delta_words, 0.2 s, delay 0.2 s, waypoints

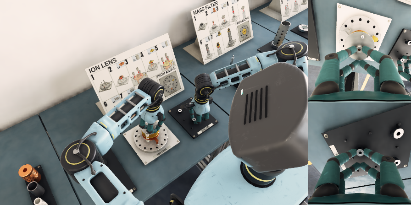R 167 867 613, 0 100 0, -34 0 94, 12, tips 18 -13 131, 19 15 131, -19 8 128, -19 -6 128. L -34 779 512, -1 100 0, 67 0 74, 10, tips 19 12 131, 19 -14 131, -19 -6 128, -19 6 128. Base. Camera 892, -3 77 63, 100 4 0

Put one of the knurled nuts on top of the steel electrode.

R right 0 tipaway 0 close 12t500509497i500488496m500496499r500504498 L right 0 open 7t500505501i500496500m500495501r500505501 B500501500
